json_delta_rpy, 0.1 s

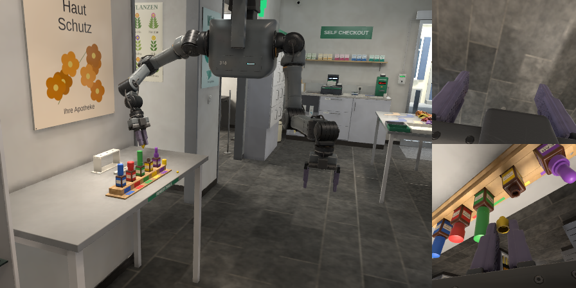R 263 -412 1059, 20 34 -92, -86 50 0, 16. L 465 420 1026, 0 0 -100, 0 -100 0, 94. Base. Camera 1745 386 1473, -93 -27 -24, -29 96 3

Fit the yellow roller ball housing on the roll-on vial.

{"right": {"position": {"x": -5.1, "y": 4.0, "z": -5.4}, "rotation": {"roll": -0.2, "pitch": -0.1, "yaw": 1.6}, "grip": 0.01}}
